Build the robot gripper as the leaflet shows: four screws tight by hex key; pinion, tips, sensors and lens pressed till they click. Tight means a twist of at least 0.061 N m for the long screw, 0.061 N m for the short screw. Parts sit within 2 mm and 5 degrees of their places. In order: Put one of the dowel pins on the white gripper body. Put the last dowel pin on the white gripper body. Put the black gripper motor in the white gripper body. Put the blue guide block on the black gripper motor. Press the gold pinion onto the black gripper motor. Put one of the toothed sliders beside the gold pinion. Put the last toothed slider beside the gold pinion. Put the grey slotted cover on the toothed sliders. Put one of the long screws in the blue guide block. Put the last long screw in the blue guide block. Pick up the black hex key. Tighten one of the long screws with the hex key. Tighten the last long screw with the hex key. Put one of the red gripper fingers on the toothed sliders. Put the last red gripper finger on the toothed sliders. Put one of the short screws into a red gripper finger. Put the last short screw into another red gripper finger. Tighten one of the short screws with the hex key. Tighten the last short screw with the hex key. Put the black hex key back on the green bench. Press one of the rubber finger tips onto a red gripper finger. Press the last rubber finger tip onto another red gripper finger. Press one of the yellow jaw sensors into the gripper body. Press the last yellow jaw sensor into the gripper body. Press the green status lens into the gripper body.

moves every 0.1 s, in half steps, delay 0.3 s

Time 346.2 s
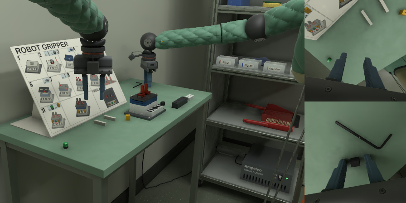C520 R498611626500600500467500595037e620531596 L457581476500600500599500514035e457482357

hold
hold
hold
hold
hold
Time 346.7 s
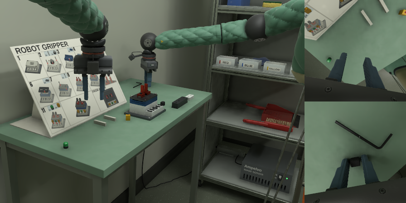C520 R498611626500600500467500595017e620531596 L457581476500600500599500514035e457482357

R503478500500498500500
R502456497500496500500
R502430487500492500500
R504414475500488500500
R502406454500484500500
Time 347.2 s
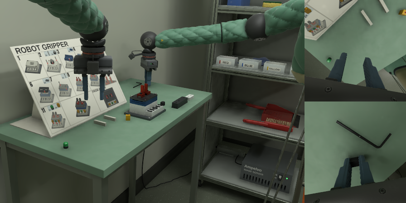C520 R498605625500600500465500594016e620529597 L457582476500600500599500514035e457482357

R498410429499482502500e494482505
R497422408499478502500
R498444396498476499500
R496460388498474499500
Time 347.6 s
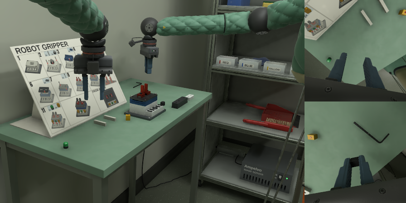C520 R497588616499600501455499590016e624523602 L457581476500600500599500514035e458483357

R495472379498474499500
R496484378498474499500
R495488376500472500500
R497494380500474500500
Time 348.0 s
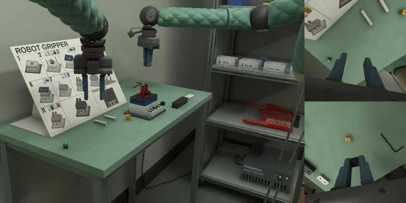C520 R496579592499600500440500580016e624521602 L457581476500600500599500514035e457483357

R496496378500474500500
R496498375498474499500
R496496382498478499500e452516467
R497498383500480500500e452520464
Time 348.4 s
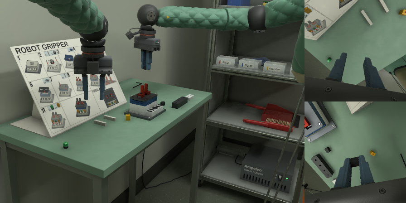C520 R495578562499600501423499564016e618522598 L457581476500600500599500514035e457483357

R498498392500482500500
R498500409497486500500
R500504430497492500500
R502512457500496500500
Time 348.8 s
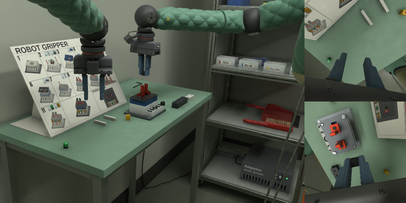C520 R494578540500600501415500553016e609525592 L457582476500600500599500514035e457483357

R502516481
R502512494
R503502500
hold
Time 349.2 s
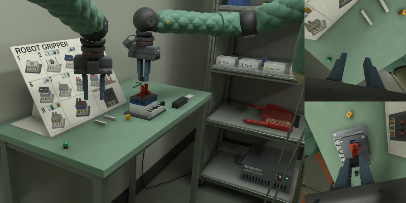C520 R493581530500600500413500549016e606527589 L457581476500600500599500514035e457483357

hold
hold
hold
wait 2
R503498500
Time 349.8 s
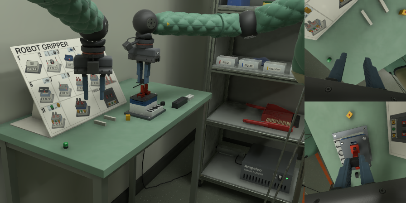C520 R493581530500600500413500550017e606528589 L457581476500600500599500514035e457483357

R500500500500502500500
R500502500500504500500
R501504498
R504506498
R503508500
R503508500
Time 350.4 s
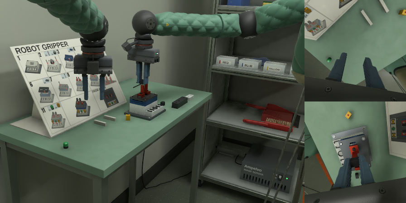C520 R493583530500600500414500551017e605528588 L457581476500600500599500514035e457483357

R503508500
R503510500
R503510500
R503504500
